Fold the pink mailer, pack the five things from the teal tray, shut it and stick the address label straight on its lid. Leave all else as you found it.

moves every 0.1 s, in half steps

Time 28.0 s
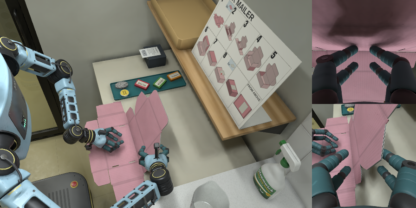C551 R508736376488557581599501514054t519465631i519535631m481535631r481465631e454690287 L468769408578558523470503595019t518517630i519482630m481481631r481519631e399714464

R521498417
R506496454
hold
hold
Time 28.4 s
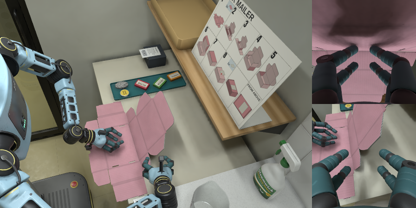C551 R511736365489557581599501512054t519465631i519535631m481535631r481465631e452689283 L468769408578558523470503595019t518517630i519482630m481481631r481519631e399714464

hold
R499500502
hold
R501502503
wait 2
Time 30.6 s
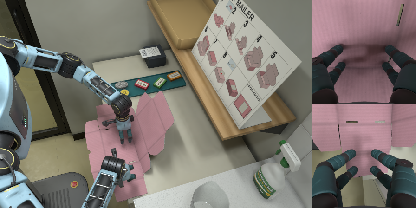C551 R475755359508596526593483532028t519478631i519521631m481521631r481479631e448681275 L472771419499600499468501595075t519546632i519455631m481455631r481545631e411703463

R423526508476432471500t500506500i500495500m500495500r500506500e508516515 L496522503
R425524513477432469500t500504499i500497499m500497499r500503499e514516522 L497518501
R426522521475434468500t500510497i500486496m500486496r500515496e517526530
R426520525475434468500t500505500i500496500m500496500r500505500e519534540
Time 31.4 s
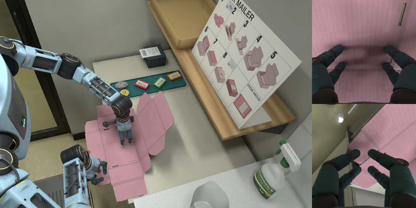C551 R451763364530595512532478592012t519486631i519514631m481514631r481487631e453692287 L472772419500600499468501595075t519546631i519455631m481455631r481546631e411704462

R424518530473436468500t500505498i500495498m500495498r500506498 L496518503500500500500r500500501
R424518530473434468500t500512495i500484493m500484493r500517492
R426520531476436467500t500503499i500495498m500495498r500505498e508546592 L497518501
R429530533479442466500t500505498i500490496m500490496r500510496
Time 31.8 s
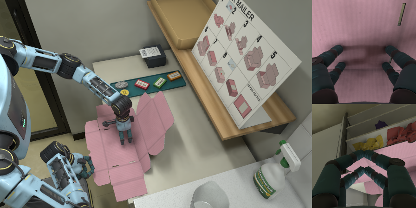C551 R438766369544589512491491599000t519494629i519506628m481507629r481495628e454701300 L472771420500600499468501595075t519546631i519455631m481455631r481545631e411704463

R436544536481452465500t500495503i500505503m500504503r500494503
R448568544491470463500t500496502
R462584548502486463500
R476568537506494474500m500502501r500497501 Lt500498501r500501501
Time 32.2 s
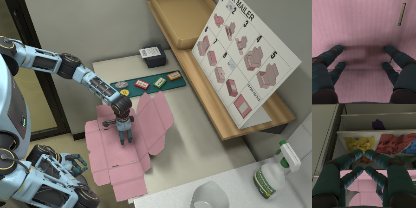C551 R429776376560578517470502595004t519490631i519510631m481510631r481490631e449711317 L472771420500600499468501595075t519546631i519455631m481455631r481545631e411704463

hold
hold
R499502502502500501500 Li500499500
Lt500498500
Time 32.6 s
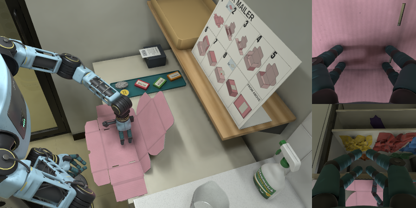C551 R428781379564574519469502595006t519489631i519511631m481511631r481489631e446715320 L472771420500600499468501595075t519546631i519455631m481455631r481545631e412703462

Lm500498500r500502500
R517502506501500498500
R547504513502500492500
R559500517502500490500e519482507
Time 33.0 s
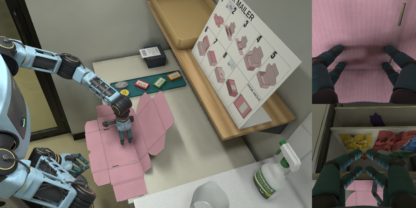C551 R432781380566573520469502595006t519489631i519511631m481511631r481489631e446714320 L472771420500600499468501595075t519546631i519454631m481454631r481545631e411704462

R545490512 Lm500498499
R525470507502500501500
R514444504497500512500
R519426507493502523500 Lm500500501
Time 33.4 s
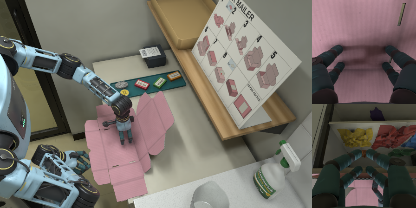C551 R436775381564574520469502595006t519489631i519511631m481511631r481489631e450711320 L472772420500600499468501595075t519546631i519454631m481453631r481545631e412703462

R532418511490502531500 Lm500501500
R546422515488500534500 Lr500502500
R559432521489500537500 Lm500502500
R567446523488500539500e540438477 Lr500503500
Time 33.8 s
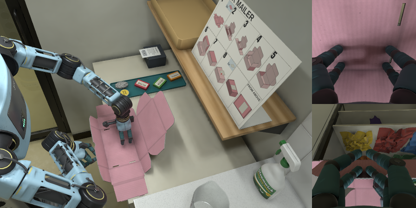C551 R443763384548587514469502595006t519489631i519511631m481511631r481489631e457702314 L472772420499600499467501595075t519546631i519454631m481454631r481545631e412703462

R572460525488500539500
R574476526488500539500
R575492524489500537500
R569504523491500533500m500501500
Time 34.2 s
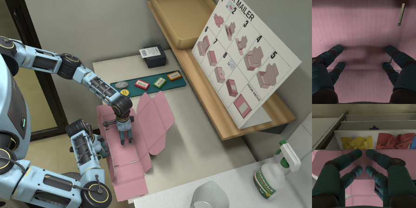C551 R454760387528596507468502595006t519489631i519511631m481510631r481489631e462694312 L472772419499600499467501595075t519546631i519454631m481454631r481545631e412703462

R559516519493500530500
R548522516494500526500
R537520511495500520500
R527516508497500512500r500499500 Lm500502501
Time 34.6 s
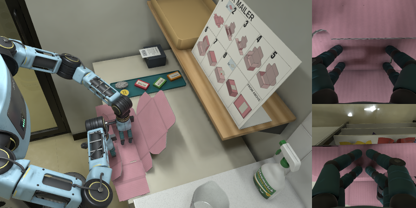C551 R460762390514599504468501595006t519489631i519511631m481510630r481489631e463692314 L472772420500600499467501595076t518546631i519454631m481454631r481546631e412703462

Rm500502501 Lr500502501
R510496498m500503501
R503464488502502496500 Lt500497501r500500501
R498436477503504495500t500488500i500512500m500517502r500487501
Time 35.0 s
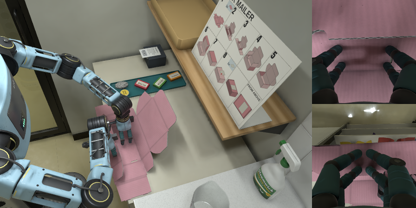C551 R461759389514599504468501595006t519489631i519511631m481511630r481488631e463692313 L472771419500600499468501595076t518546631i519453631m481455631r481547631e412703462

R493422468505510494500m500519501
R504430458509524500500m500518500r500490500 Lr500499500
R526448450517544506500m500512500 Lt500498500i500501500m500502500r500500499
R542464444523562513500m500500499 Lt500495500i500507500m500507500r500494500
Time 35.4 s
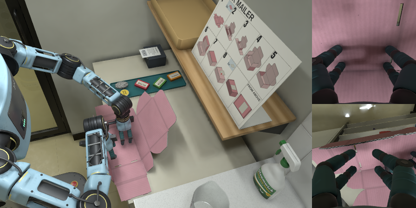C551 R463748382515599509484494599029t519477631i519523631m481530631r481477631e463687304 L472772420499600499468501595076t518546631i519453631m481454631r481547631e412703462

R552474441526570515500m500495500e472478409 Lt500492500i500513500m500512500r500489500
R554476441525574516500m500493500 Lt500493500i500511500m500510500r500490500
R556478442525574516500 Lt500495500i500508500m500507500r500493500
R559488446527574517500t500502500i500498500m500499500r500502500 Lt500497500i500504500m500504500
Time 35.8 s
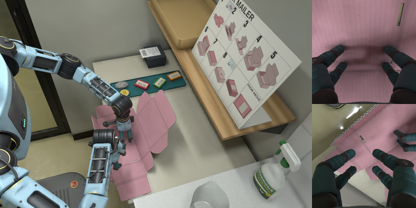C551 R472744372511598519528479594030t519477631i519523631m481524631r481477631e458684289 L473772419500600499468501595071t518544631i519457631m481457631r481545631e411704462

R561502451528572520500t500505498i500492498m500495498r500508498 Lt500499501i500502501m500502501r500497501
R563514455529570523500t500501500i500499500m500498500r500501500 Li500501501m500500501
R563520459530570525500t500499500 Lt500500501i500500501r500498501
R565522460530568525500 Lm500499500r500499500
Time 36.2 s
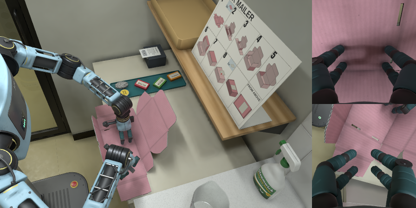C551 R482746365508595531566472569026t519479631i519521631m481522631r481479631e451682279 L473771419499600499468501595071t518544631i519457631m481457631r481545631e412704462

R564522462531568523500 Li500499500
R564522462531570523500
R564522462531570523500
R562532476530568530500 Lm500498500
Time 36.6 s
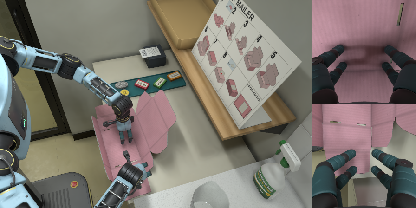C551 R494750359509589545592475531027t519478631i519522631m481522631r481478631e447682274 L473771419499600499468501595071t518544631i519457631m481457631r481545631e412704462

R561550502528562540500e514526527 Lt500501500
R558566527525556550500 Li500498500
R558574541524552553500
R546564539519542544500 Lr500500501
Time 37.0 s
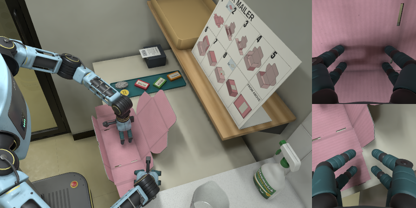C551 R504761363501583556600501497027t519478631i519522631m481522631r481478631e450688281 L472772419499600499468501595071t518544631i519457631m481457631r481545631e412703462

R526540525511526527500
hold
hold
hold
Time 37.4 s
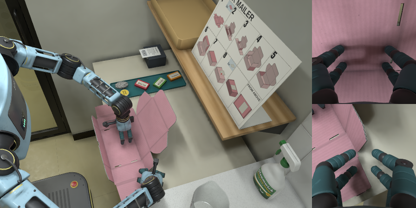C551 R506764365499581559599510489027t519478631i519522631m481522631r481478631e452692286 L473772419500600499468501595071t518544631i519457631m481457631r481545631e412703462

R500500504
hold
hold
R499502522500498500500
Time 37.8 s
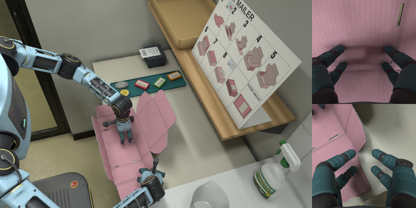C551 R506764365499581559599509489027t519478631i519522631m481522631r481478631e452692287 L473772419500600499468501595071t518544631i519457631m481457631r481545631e412703462

R496504540500494500500
R496506556500492500500
R495506557498494499500
R480498542496500503500
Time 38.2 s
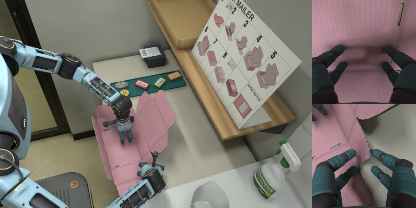C551 R505765373497581558599509493027t519478631i519522631m481522631r481478631e454694292 L473772419500600499468501595071t518544631i519457631m481457631r481545631e412703462

R465488523491510509500
R453480511486520516500
R449480509482530520500
R451482515476540526500
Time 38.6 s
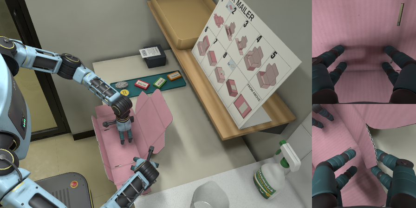C551 R498762375496585552596517479029t519478631i519523631m481522631r481478631e455692290 L473772419500600499468501595071t518544631i519457631m481457631r481545631e412703462

R456486519470546530500t500504500m500496500r500504500
R464488525465552532500t500505498i500490497m500490497r500509497
R472492527461556530500t500513496i500478492m500478492r500520492e531488548
R478492527458558529500t500518492i500469485m500469485r500529485
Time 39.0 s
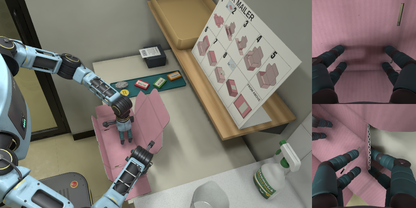C551 R492760379494593535581526447009t519487628i519512628m481511628r481490627e458690294 L473772419500600499468501595071t518544631i519457631m481457631r481545631e412703462

R481490526456560528500t500512495i500479490m500478490r500520491
R481492531457562517500t500508496i500483491m500486492r500514493
R481494535455562506500t500504498i500486492m500490494r500512494
R483496536456562495500t500509497i500483492m500485493r500516492
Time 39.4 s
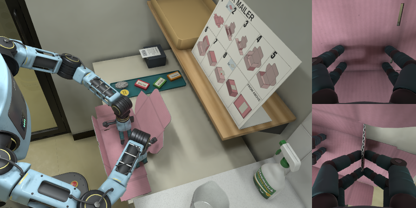C551 R489759383494599513554515417000t519492626i519506626m481504625r481494626e462689305 L473772419500600499468501595071t518544631i519457631m481457631r481545631e412703462

R486500535458560491500t500511496i500481490m500483491r500519490
R491502529467548491500t500512495i500480489m500481489r500521488
R494504522476534495500t500513494i500478487m500479487r500522487
R498504514482524496500t500513494m500478487
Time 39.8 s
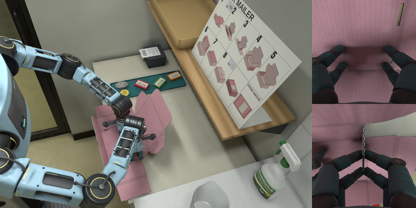C551 R488759387500600496530496405000t519493626i519506627m481505626r481495627e464689317 L472772419500600499468500595071t518544631i519457631m481457631r481545631e412703462

R498504510486518498500r500522487
R499504506489512499500
hold
hold
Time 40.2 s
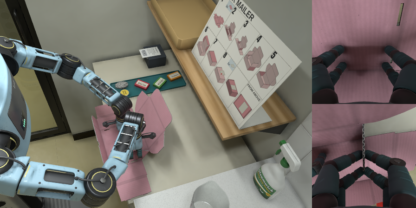C551 R488759388500600490523491403000t519493627i519506627m481505627r481495627e465690321 L472772419500600499468500595071t518544631i519457631m481457631r481545631e412703462

hold
R493510497506498478500e500498476
R485514495513498458500e496500452
R477516493519498441500e486518436
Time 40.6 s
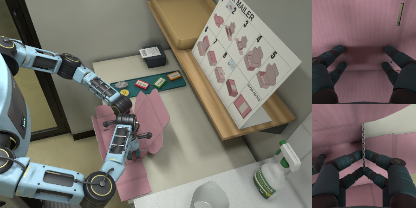C551 R486760387515599494522491403000t518493627i519506627m481504627r481496627e465689318 L472772419500600499468500595071t518544631i519457631m481457631r481544631e412703462

R474518494523496438500t500514493i500476486m500478486r500522486e456568435
R478520496523496438500e425606438
R480520495522498440500e404620446
R483522494517500444500i500475484e398608459
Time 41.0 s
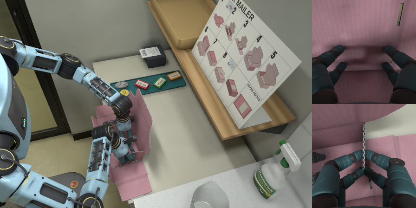C551 R483763386548588507521496402000t519493627i519506628m481504627r481496627e455703308 L473772419500600499467500595072t518544631i519457631m481457631r481545631e412703462

R486524493514502451500e404588468
R491526496510500465500t500515492i500474483m500477485r500523485e424560482
R496528498e449538491
R500532500t500513494i500477486m500479487r500520488e467524500
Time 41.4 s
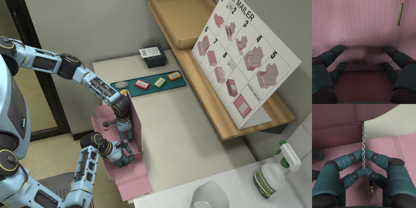C551 R482766386563577512520499402000t519493627i519506628m481505627r481496627e442715304 L473772419500600499467500595072t518544631i519456631m481457631r481545631e412703462

R500538500t500514493i500476485m500477486r500522487e474520503
R501536498t499515492i500475483m500477484r500522486
hold
hold
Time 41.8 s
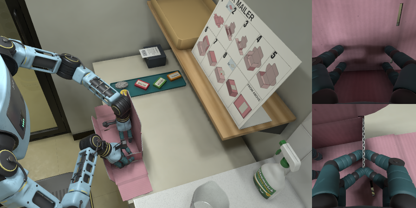C551 R482768386565575513520499402000t519494627i519506628m481505628r481496627e439717304 L473772419500600499468500595072t518544631i519456631m481456631r481545631e412703462

R503524499
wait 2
L489486508497492501500
L483454518497482501500t500496500i500505500m500506500r500496500
L478426534491462496500t500487499i500518499m500518499r500484499e468484562
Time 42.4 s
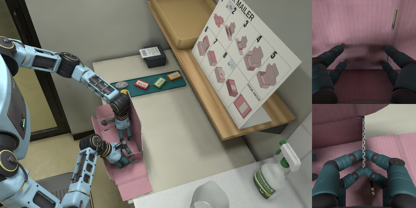C551 R482768386564575512520499402000t519494627i519506628m481505628r481496627e439717304 L470767421500600498462501592069t518543631i519457631m481458631r481543632e410703464

L471414548486444493500t500478497i500531495m500531495r500470495
L463414560482432491500t500497500i500504500m500503500r500498499
L460416565480426491500t500496501i500504501m500504501r500495500
L463422569478424490500t500497501i500499502m500498502r500500501
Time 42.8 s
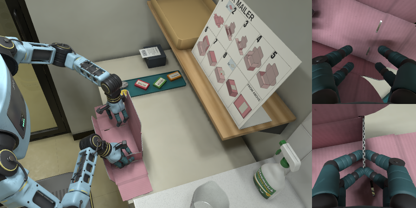C551 R482768386564575512520499402000t519494627i519506628m481505628r481496627e439717304 L465753430508599489430514570044t518532631i519472630m481472631r481530630e401701478

L467434571478424490500t500495501i500503501r500496501
L471464575475426493500t500495500r500496500
L478492580471426495500t500495499i500508499m500508499r500492499
L483512583469426496500t500490497i500515496m500516496r500485496
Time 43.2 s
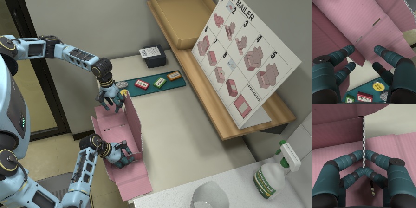C551 R482768386564575512520499402000t519494627i519506628m481505628r481496627e439717304 L460747442520596480408525531031t518524631i519477631m481477631r481523630e385699488

L485520584470426497500t500499500i500499500m500499500r500500501
L485522584471426495500t500502501i500495501m500495501r500504501
L487526580471428495500
L501538573471434495500
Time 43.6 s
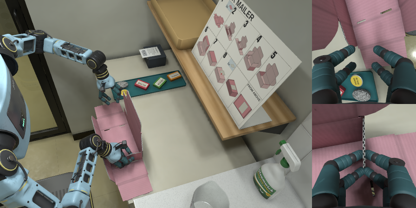C551 R482768386564575512520499402000t519494627i519506628m481505628r481496627e439717304 L458750455532591475406529485032t518524631i519476631m481476631r481524631e370696493

L520554565472440498500
L543570549475450497500
L554576530478460499500
L553560496487474499500
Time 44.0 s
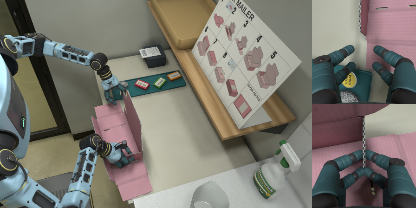C551 R482768386564575512520499402000t519494627i519506628m481505628r481496627e439717304 L465761463541587472414525455033t518525631i519475631m481475631r481525631e368699491

L542540462t500499500i500502500m500501500r500499500
L533518440500494496500i500501500
L523508431503496493500t500497500i500504500m500504500r500496500e517520484
L495504436505496489500t500494499i500508498m500509498r500492498
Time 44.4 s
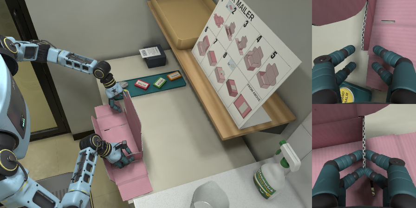C551 R482768386564575512520499402000t519494627i519506628m481505628r481496627e439717304 L470764454544586473417527451029t518523631i519477631m481477631r481523631e373705487

L467504443506494487500t500498500i500503500m500503500r500497500
L448504442503496488500t500493498i500510497m500510497r500490497
L448504436502496492500t500501501i500498501m500498501r500502501
L467504425502498492500
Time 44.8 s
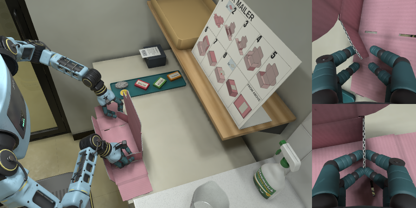C551 R482768386565575512520499402000t519494627i519506628m481505628r481496627e439717304 L463765444550583477421534449022t518519630i519481630m481483630r481517630e366706487

L492504419503496493500t500503501
L522502415504496491500i500498501
L544500421504494491500
L549498433502498490500
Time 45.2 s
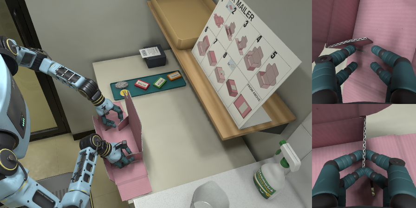C551 R482768386565575512520498402000t519494627i519507628m481506628r481496627e439717304 L466765431555581480424539448027t518521631i519478632m481479631r481521631e368712481

L539498454
L514500489500500500500
L486500520497502505500
L461502555495506511500i500500499
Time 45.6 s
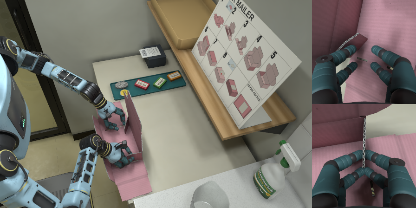C551 R482768386564576512520499402000t519494627i519506628m481506628r481496627e439717304 L467765429555581480424539448026t518521631i519479631m481479631r481521631e371715477

L442502581494508517500
L436502598493510519500
L434502604493510519500
L422504591493508514500
